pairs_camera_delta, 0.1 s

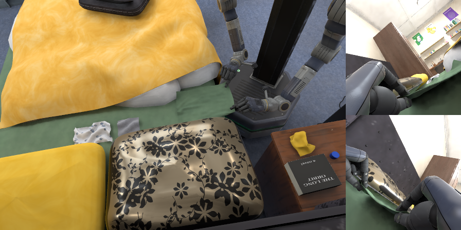R 285 -161 1207, -40 91 7, -34 -7 -94, 0, tips 15 39 125, 19 51 126, 6 45 63, -10 43 56, -22 42 51. L 305 -31 1129, -82 38 43, 56 36 75, 0, tips 14 -40 125, 18 -53 126, 6 -45 63, -10 -43 56, -22 -42 51. Camera 1013, -12 -49 -86

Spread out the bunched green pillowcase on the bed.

R: position x=+20 y=-5 z=-2 rotation rx=+3.7 ry=+1.1 rz=-2.9 thumb thumb_x=+2 thumb_y=+22 thumb_z=-9 index index_x=+1 index_y=-19 index_z=-8 middle middle_x=+0 middle_y=+0 middle_z=+1 ring ring_x=+0 ring_y=+0 ring_z=+0 little little_x=+0 little_y=+0 little_z=+0 | L: position x=+22 y=-5 z=-3 rotation rx=+0.7 ry=+4.3 rz=-1.4 thumb thumb_x=+2 thumb_y=-20 thumb_z=-7 index index_x=+2 index_y=+21 index_z=-8 middle middle_x=+0 middle_y=+0 middle_z=+0 ring ring_x=+0 ring_y=+0 ring_z=+0 little little_x=+1 little_y=+1 little_z=+1
